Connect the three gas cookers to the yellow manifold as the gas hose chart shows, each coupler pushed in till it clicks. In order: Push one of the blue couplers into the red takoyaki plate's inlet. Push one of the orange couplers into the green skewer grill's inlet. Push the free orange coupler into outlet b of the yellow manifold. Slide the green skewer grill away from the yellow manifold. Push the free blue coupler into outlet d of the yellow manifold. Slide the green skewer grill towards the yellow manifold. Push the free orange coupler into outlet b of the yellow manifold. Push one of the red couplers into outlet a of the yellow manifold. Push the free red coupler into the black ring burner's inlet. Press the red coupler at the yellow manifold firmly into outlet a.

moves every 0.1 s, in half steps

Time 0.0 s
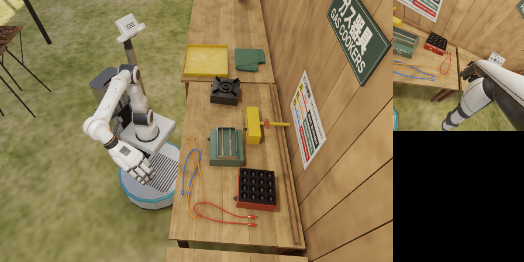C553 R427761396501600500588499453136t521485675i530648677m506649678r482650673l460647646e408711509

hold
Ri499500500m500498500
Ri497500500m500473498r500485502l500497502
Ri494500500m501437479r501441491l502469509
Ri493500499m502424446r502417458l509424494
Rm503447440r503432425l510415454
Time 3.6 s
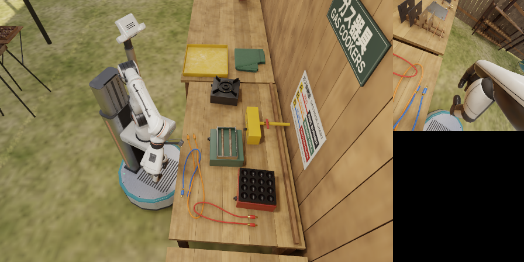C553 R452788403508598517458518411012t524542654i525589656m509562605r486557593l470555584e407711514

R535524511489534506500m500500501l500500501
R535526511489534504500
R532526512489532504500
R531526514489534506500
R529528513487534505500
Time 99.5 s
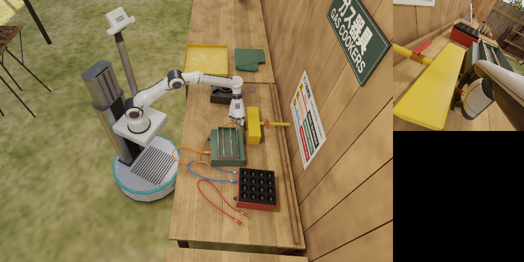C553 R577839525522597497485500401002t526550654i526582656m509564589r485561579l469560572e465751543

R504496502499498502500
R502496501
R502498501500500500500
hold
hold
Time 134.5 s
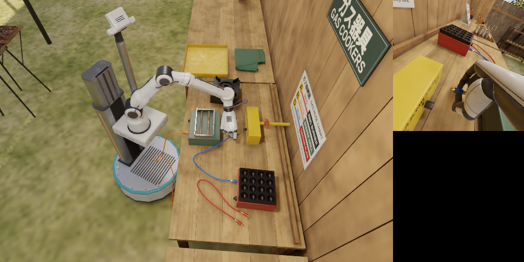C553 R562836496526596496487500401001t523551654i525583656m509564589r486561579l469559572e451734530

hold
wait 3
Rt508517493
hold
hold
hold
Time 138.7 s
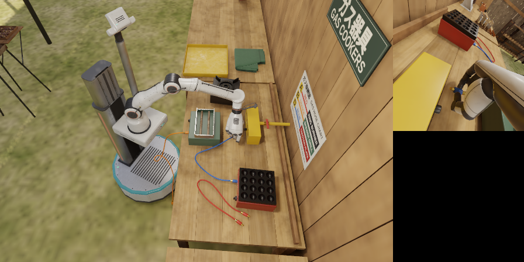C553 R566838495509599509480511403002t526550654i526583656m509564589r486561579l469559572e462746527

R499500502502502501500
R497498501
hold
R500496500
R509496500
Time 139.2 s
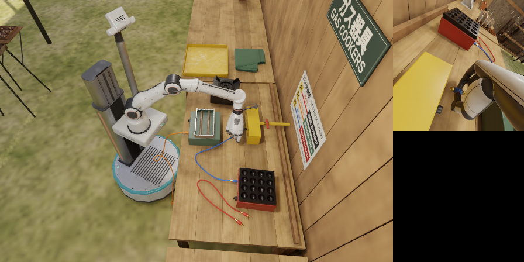C553 R566838495509599510479512403002t526550654i526583656m509564589r486561579l469559572e463746526

R520496500
R522500499
R518500499
R509498500
hold
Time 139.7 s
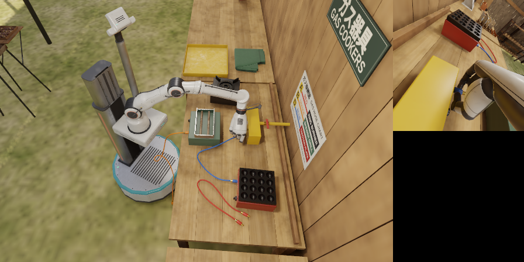C553 R571838495509599510479512403002t526550654i526583656m509564589r486561579l469559572e467752526

hold
hold
hold
R501498498
R505498498
R508498497
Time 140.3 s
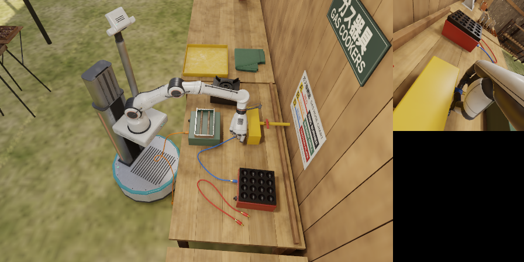C553 R572838495509599510479512403002t526550655i526583656m509564589r486561579l469559572e467753526

R507496499
hold
hold
hold
R500498500
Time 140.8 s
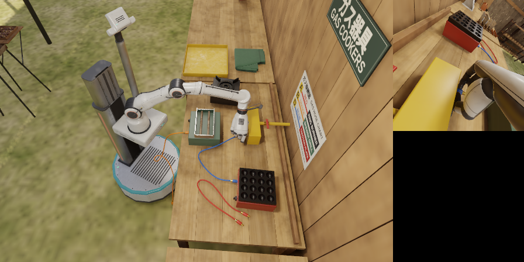C553 R573838495509599510479512403002t526550655i526583656m509564589r486561579l469559572e468755526

R502496501
R502496501t504517491i503484491
hold
hold
hold
hold
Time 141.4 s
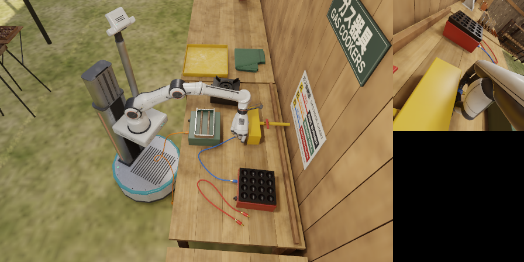C553 R574838495509599510479512403002t526551654i526583656m509564589r486561579l469559572e468755526

R500496500500502500500
R499496502500504500500
R499496502500504500500
R500496504500504500500
R500496504502504501500
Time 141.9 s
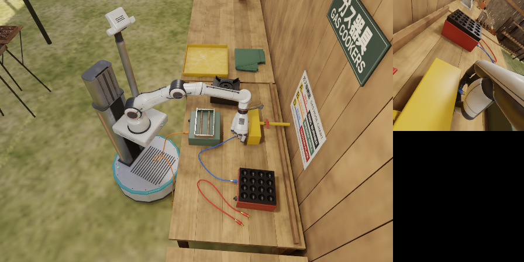C553 R574838496509599510476512404001t526551654i526583656m509564589r486561579l469559572e469756526

R503496503504504502500
R506496502504504500500
R507496503496500500500
R506496501488496502500
R506496502498498499500
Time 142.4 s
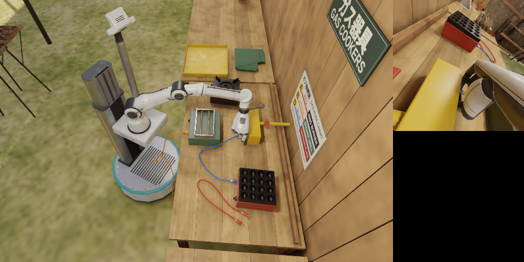C553 R575838496508599508476510403001t526551654i525583656m509564589r486561579l469559572e471760527

R506496501513504499500
R506496501509502500500
R506496501496498500500
R506496502494498499500
Rt505515493
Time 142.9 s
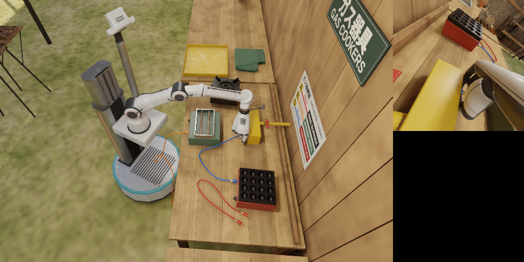C553 R576838496509599511475513404001t525552653i525584656m509564589r486561579l469559572e471761526

R504496502498498499500
hold
hold
R506496502503502499500
R506496501506504496500
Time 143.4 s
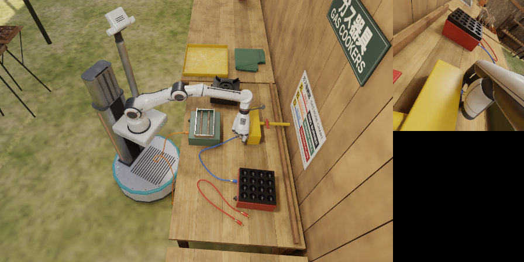C553 R576838496510599512475514404000t525552653i525584656m509564589r486561579l469559572e471761526

R507496499509504495500
R504496500508504497500
R506496501499502497500
R508496501490500498500
R509496504486498498500
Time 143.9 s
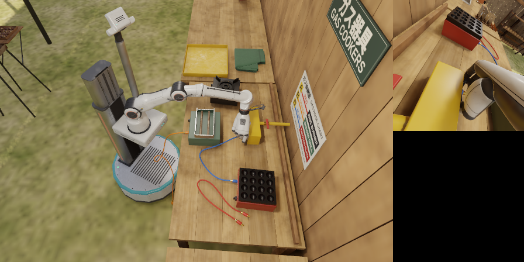C553 R577838495513598511473515405000t523552653i525584656m509564589r486561579l469559572e471760525

R510496502487498501500t503515493
R508496501495498502500
R506498501502498501500
R504498502504500500500
hold
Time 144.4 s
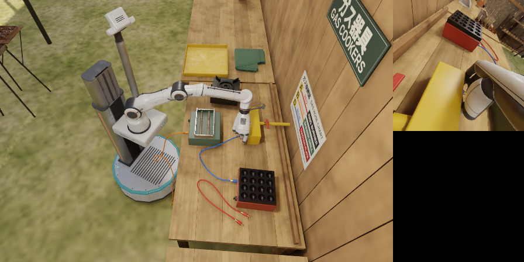C553 R578838495513599510474513404000t521553653i525584656m509564589r486561579l469559572e471760526

hold
R497498501499498502500
R490498502500498504500
R486498503500498504500
R484498502500498504500
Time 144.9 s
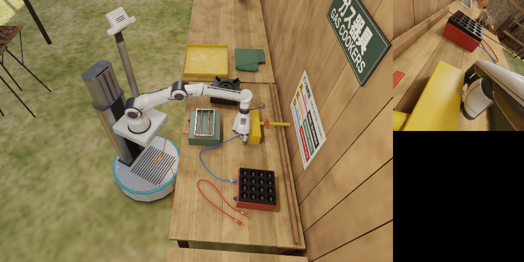C553 R577838495511599510476512404000t523552654i525583656m509564589r486561579l469559572e471759526

R484498502500500504500
hold
hold
hold
R496500500t501512494i502487494
R501500498t500504498i501495498
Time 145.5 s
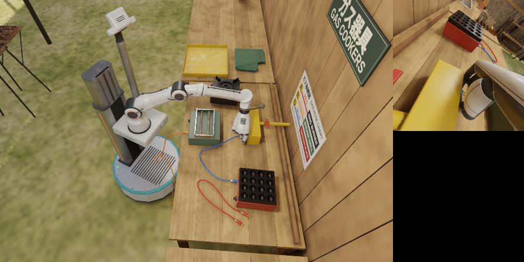C553 R576838495509599510476512404001t524552654i525583656m509564589r486561579l469559572e471760526

Rt500499500i500501500
Rt501498500
Ri500502499
Rt501498500i500502499
Rt500493501i499505500m500499503r500499502l500499502
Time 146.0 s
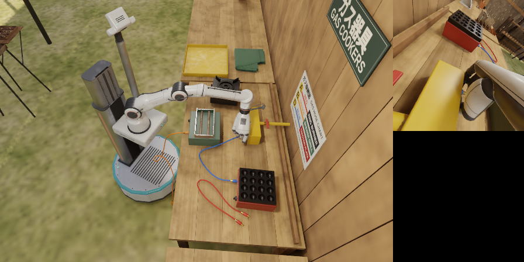C553 R576838495509599510476512404005t524550654i525587656m509564589r486561579l469559572e471761526

Ri499506500m500499508r500496505
Rt500494501m500497510r500497508l501497507
Rt501496500i500501500m500499510r500499506l501498504
Rt501497500m499500508r500500504l501498507
R498492499t501497500r500500503l501499506
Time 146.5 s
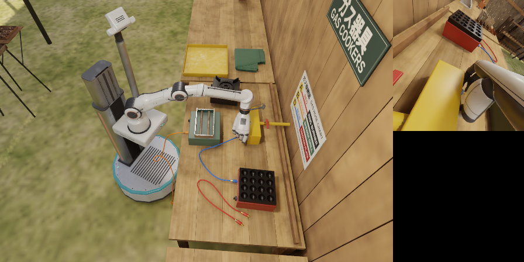C553 R576838495510599510476512404013t524542654i525592656m509561602r486557588l469556579e471761526

R496470500m500500503r500500503
R490442502t501495500i499502500m500500502r500500503
R481422503500494500500r500500503l500500501
R471418502502484501500i500502500r500500503l500500501
R460428502503474499500t499495500i499507500
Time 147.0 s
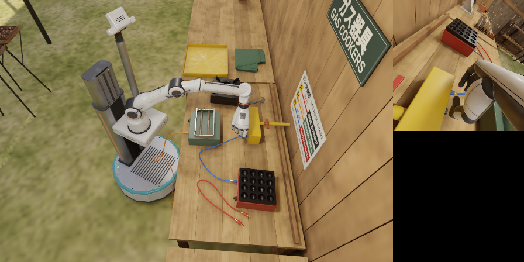C553 R573823496509599511481512403020t524537654i524594656m509562605r486557593l470555584e466751526

R453444503503468499500t499500500i500502500
R452452505503466499500t499495502i499506501
R455452504503464499500t500499501i500502500
R455452502503464499500t498493507i498507507
R454452502503466497500t498497506i500501501
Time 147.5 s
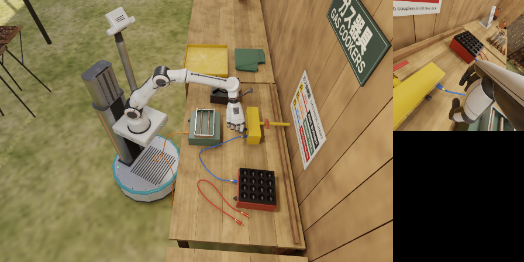C553 R561810497506599516515515402029t523532657i523602659m509562605r486557594l470555585e446729526

R452456505503464499500t497496506i499504506
R452464510501464498500t497499502
R451472512499464497500t498496509i499509515
R450480511498466499500t501496507i499503507
R450488511498466499500t502496507i500504508
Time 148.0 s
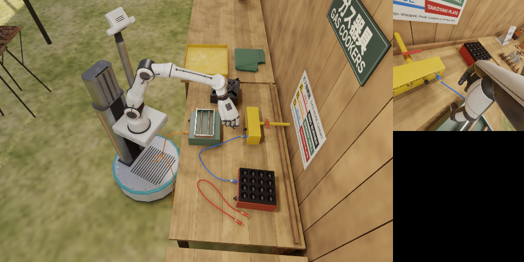C553 R549802500502599517547514413040t520525669i521611673m509562605r486557594l470555585e426718526

R451494513496464498500i500500501
R450496515496464498500t501497505i500506505
R449498517496464498500t500497504i500501502
R450500515496466498500t497493503i500505502
R450500515496466498500t502498502i500499501
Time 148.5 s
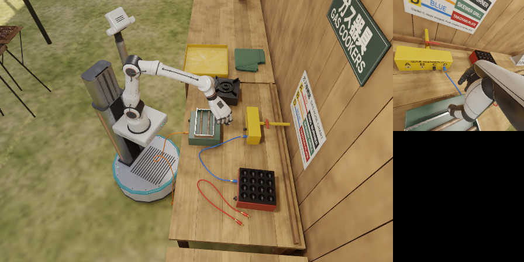C553 R535802504498599513575510434047t521520676i521614678m509562605r486557594l470555585e409712527

R450498515496464498500t502494501i500505501
R450498515496464498500t501498500i500501500
R452498516496464498500t499493500i500507500
R452498516496466500500t499499500i500501500
R452498514496466500500t500495500i500505500
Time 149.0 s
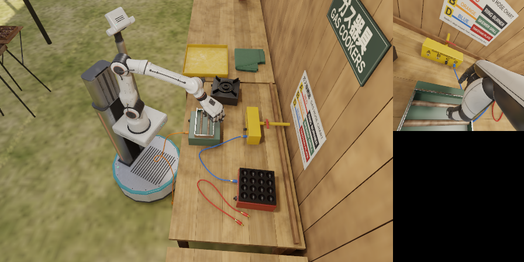C553 R522802509496600506593506463057t521512677i521621678m509562605r486557594l470555585e393711529

R452500514496466498500t500497500
R456500511498468499500t500491500i500508500
R462498512500472500500t500497500i500502500
R472498510500478500500t500494500i500506500
R478500506499484502500t500491500i500510500
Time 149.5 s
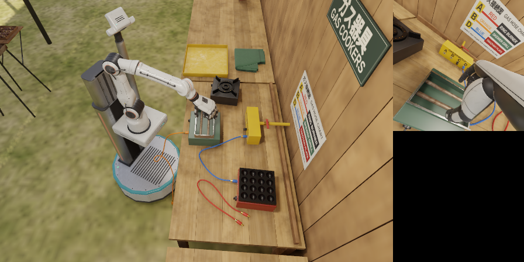C553 R513802512496600502599504489066t521506677i521626678m509562605r486557594l470555585e382711531

R488500503t500485500i500515500
R496498500502498501500t500487500i500512500
R498498499t500488498i500511497
hold
hold
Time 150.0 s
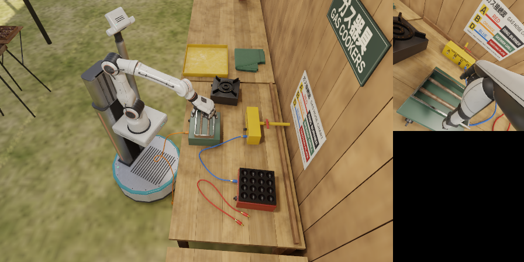C553 R510802512496600501600504495095t521486675i521643678m509562605r486557594l470555585e382711531

hold
Ri500506498
hold
R498500499
R498512499499500497500
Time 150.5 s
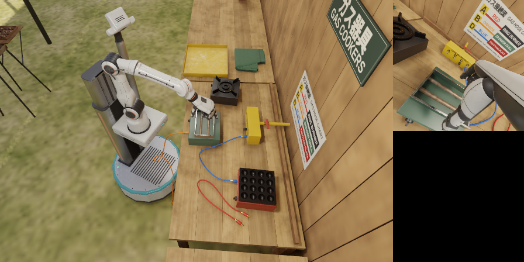C553 R510802512496600501600504494097t521485675i521645677m509562605r486557594l470555585e382711531

R498532499498500495500
R497542501499500493500
R496544500
R496540498500500496500
R498536499
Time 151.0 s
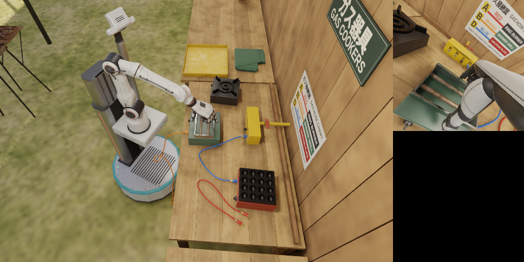C553 R510812512500600500600500495098t521485675i521645677m509562605r486557594l470555585e383711531

R496532498
R496528498
R496518498
R496510498i501501500
hold
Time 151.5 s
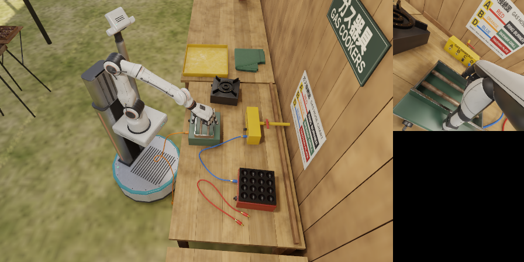C553 R510818512501600500600499495100t521485675i522649676m509562605r486557594l470555585e385711531

R496502500t500502501
Rt500512502
Rt500517502i500498501
hold
Rt500498500i500496501
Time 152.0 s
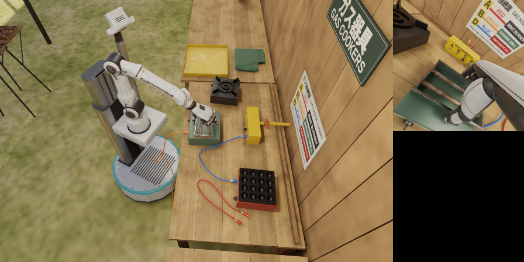C553 R510818512501600500600499494089t521496677i522651675m509562605r486557594l470555585e385711531

Rt500509502i500483505m500500497r500500498l501500498
Rt500523503i500471507m500499495r500500496l501501496
Rt501535502i501466506r500500496
Rm500500495r500500496l501501496
Rm501500495r500500496l501501497
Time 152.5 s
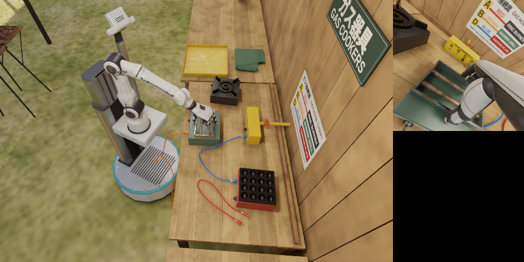C553 R510818512501600500600499494084t522497677i522643678m509561599r486557588l470557580e385711531

Rt501531502m501500496r500500496l501501497
Ri500472505m500500496r499501496l500501497
Rt501531502m500500496r499501496l500500497
Rt501532502m500500496r500501496l500501497
Rm500501497r500501496l500501497
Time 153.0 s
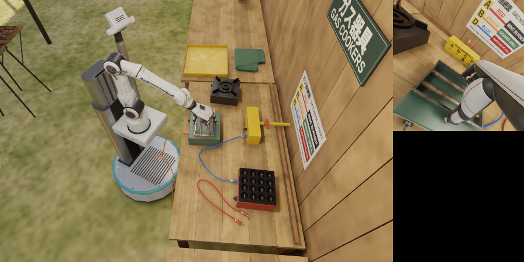C553 R510818512501600500600499494085t521497677i521645677m509561592r486558582l470558575e385711531

hold
R498500495m500502498r499502498l500501498
R497500486
R496500474
R496500463
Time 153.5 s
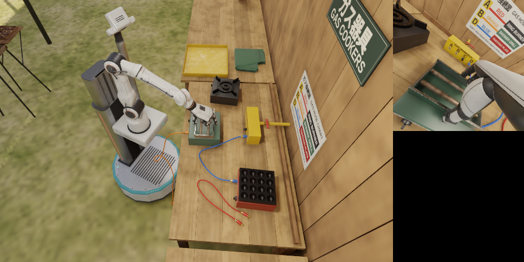C553 R510818510501600501600499495086t528497678i524645678m509563590r486560580l469559572e385711531

R497500453t493531501m500501499r500501499
R497502446t494531502i498469505
R498504445
R499504443
R500506441
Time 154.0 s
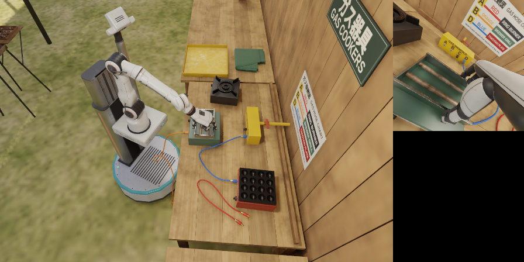C553 R510817499502600501600498495086t529495678i524642679m509564589r486561579l469559572e388711530

R501506444
R501508444
R501508442
R506508441
R510506441
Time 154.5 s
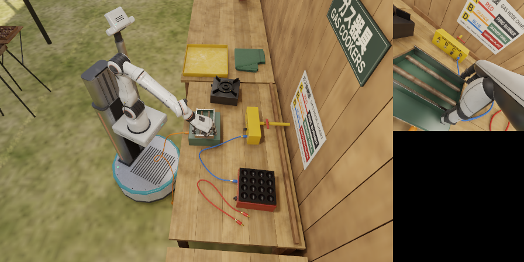C553 R510817488503600501600497495087t530494677i524638679m509564589r486561579l469559572e392710529

R516506444
R523506447
R529508454
R534508458
R532508466
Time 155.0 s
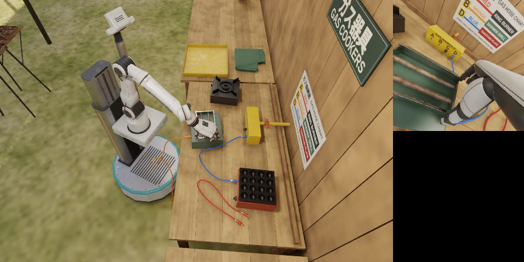C553 R515817478502600501600498495075t526497678i521622682m509564589r486561579l469559572e399711524

R528508475
R523500486t498531499i501492500
hold
R497500501500500500500i500496500
R497498503t500526498i500497500
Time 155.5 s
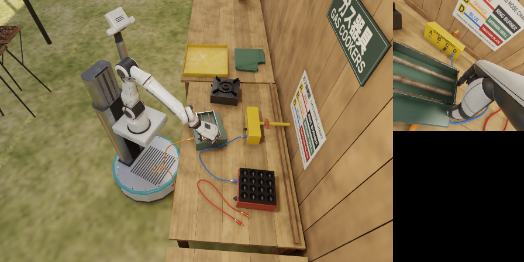C553 R516819476499600501600501495051t521515678i522609683m509564589r486561579l469559572e403712522

Rt501523497i500495498
Rt502523497i501494497
Rt503525496i501493496
Rt501486499i498524498m500498517r500497515l502496513
Rt502481499i498526499
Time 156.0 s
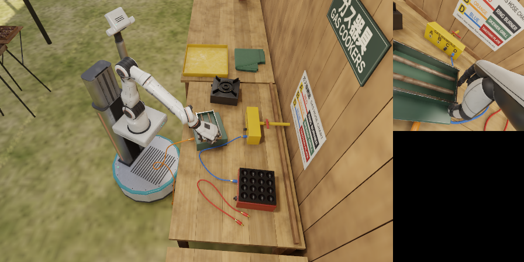C553 R517818476500600501600500495053t521514677i522615679m509562599r486558588l470556579e403712522

Rt502480499m500498511r500498511l501498510
Rt501493499m499500503
Rt500502500
Rt499505501
hold
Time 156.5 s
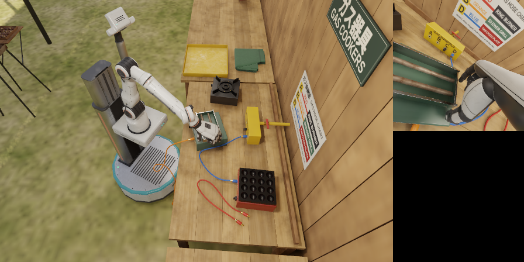C553 R517818476500600501600500495069t521504677i521627678m508562605r486557594l470556585e403712522

Rt500502500
hold
hold
hold
hold
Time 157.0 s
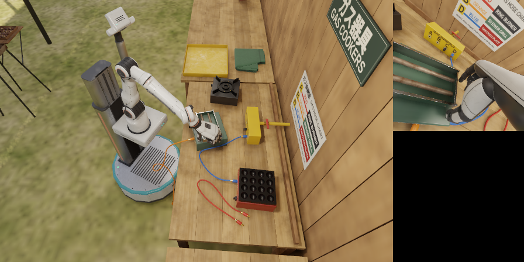C553 R517818476500600501600500495067t521506677i521627678m508562605r486557594l470556585e403712522

hold
hold
hold
hold
hold
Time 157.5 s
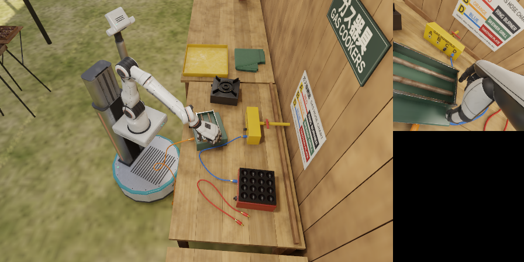C553 R517818476500600501600500495067t521506677i521627678m508562605r486557594l470556585e403712522

hold
hold
hold
hold
R490488498
